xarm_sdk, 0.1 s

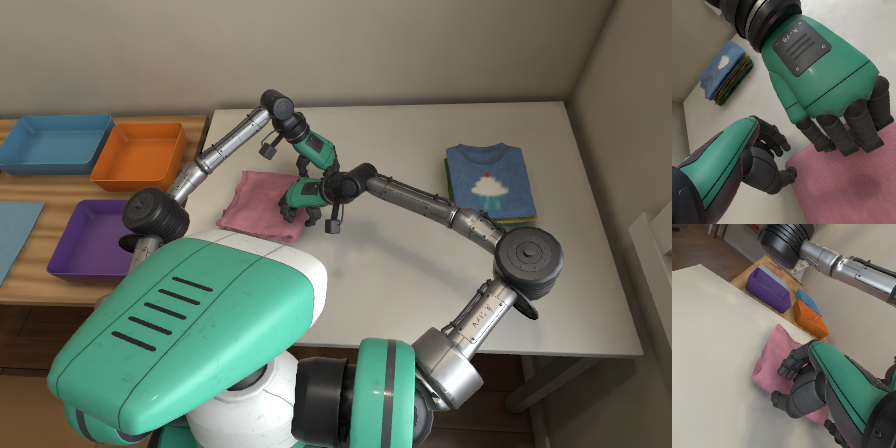R 518 19 830, 3 22 -97, 16 96 22, 25, tips 15 27 124, 21 66 125, 4 67 125, -12 68 122, -28 69 109. L 632 2 834, 4 23 -97, 16 96 23, 24, tips 15 -27 124, 21 -67 125, 4 -66 125, -13 -67 121, -27 -69 109. Base. Camera -1 -209 1642, 53 15 -84, 13 -99 -9
right.set_servo_cartesian([517.7, 18.7, 830.0, 167.1, -0.2, 170.5])
right.set_gripper_position(219)
right.move_thumb(15.3, 26.9, 124.2)
right.move_index(20.8, 66.3, 125.1)
right.move_middle(3.7, 66.9, 124.8)
right.move_ring(-12.4, 67.6, 121.7)
right.move_little(-27.7, 69.3, 109.2)
left.set_servo_cartesian([631.9, 1.9, 834.5, 166.6, 0.3, 170.5])
left.set_gripper_position(215)
left.move_thumb(15.0, -27.0, 124.2)
left.move_index(20.8, -66.5, 125.1)
left.move_middle(3.8, -66.0, 125.0)
left.move_ring(-12.7, -67.2, 121.2)
left.move_little(-27.5, -69.2, 109.1)
base.move(0.0, 0.0, 0.0)

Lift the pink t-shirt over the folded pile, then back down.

right.set_servo_cartesian([516.7, 20.3, 828.6, 167.1, -0.2, 170.5])
right.set_gripper_position(220)
right.move_thumb(15.4, 26.5, 124.1)
right.move_index(20.8, 66.2, 125.0)
right.move_middle(3.7, 66.1, 124.6)
right.move_ring(-12.4, 67.8, 121.7)
right.move_little(-27.6, 69.1, 109.2)
left.set_servo_cartesian([630.8, 2.1, 833.2, 166.6, 0.3, 170.5])
left.set_gripper_position(216)
left.move_thumb(15.0, -27.0, 123.9)
left.move_index(20.7, -66.6, 125.0)
left.move_middle(3.8, -65.5, 124.8)
left.move_ring(-12.7, -67.9, 121.6)
left.move_little(-27.4, -68.7, 109.0)
